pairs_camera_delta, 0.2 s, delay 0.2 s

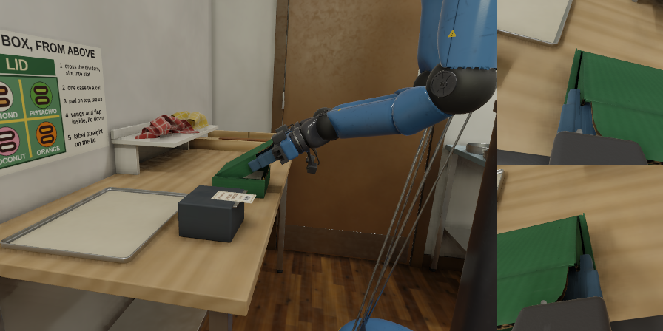R 40 -36 1008, -86 45 25, 17 -20 96, 3. L 16 -1 862, -86 45 25, 13 -28 95, 3. Base. Camera 1100, 3 -97 -24

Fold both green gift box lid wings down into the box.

R: position x=+2 y=+7 z=+1 rotation rx=+0.3 ry=-0.8 rz=+3.0 grip=+2 | L: position x=+3 y=+9 z=+1 rotation rx=+0.6 ry=-0.8 rz=+3.0 grip=+1 | base forward=+0 left=+0 turn_left=+0.0
